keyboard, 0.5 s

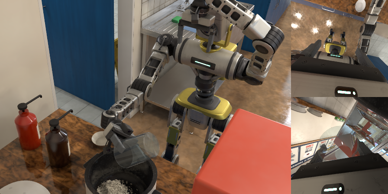R -7 718 681, 43 -12 -89, 70 67 25, 87. L 212 519 1070, 0 100 0, -85 0 52, 110. Camera 1923, 3 59 81, 100 -5 0

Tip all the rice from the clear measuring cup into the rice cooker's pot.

R> x10
